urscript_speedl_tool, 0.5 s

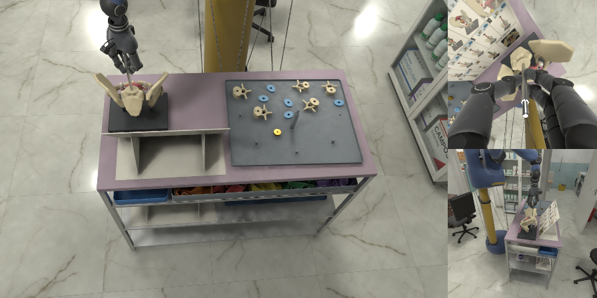R -267 977 887, 0 100 0, -79 0 61, 0, tips 0 -10 176, 15 12 178, -15 3 175. Base. Camera 2159, 5 86 51, 100 -6 0

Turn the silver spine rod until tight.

speedl(in_tool([0.007, -0.010, 0.000, 0.00, 0.00, 1.81]), a=5)
rq_move(255)
set_thumb([0.000, 0.002, 0.000])
set_index([0.000, -0.004, 0.000])
set_middle([0.000, 0.000, 0.000])
set_base([0.000, 0.000, 0.000])
